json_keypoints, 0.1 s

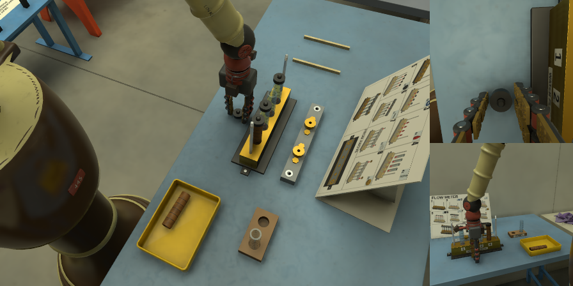R 492 383 844, 0 0 -100, 99 -17 0, 39. Camera 648 -201 1668, -20 48 -86, 96 28 -7
{"arm": {"points": [492.1, 383.2, 964.3, 462.9, 387.9, 844.3, 521.3, 378.1, 844.3]}}

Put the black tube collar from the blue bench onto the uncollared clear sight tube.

{"arm": {"points": [491.1, 382.6, 965.5, 470.4, 386.6, 845.4, 513.1, 379.4, 845.6]}}
